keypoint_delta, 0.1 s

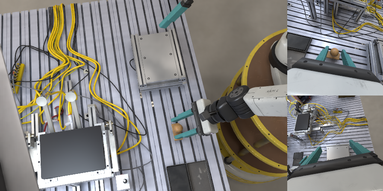R 38 692 538, -55 82 -17, -30 0 95, 109. L 112 978 250, -66 74 -11, -16 -1 99, 50. Camera 1037, -1 93 36, 100 1 0

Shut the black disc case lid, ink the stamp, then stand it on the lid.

R500500500 L494507498501500500501500500
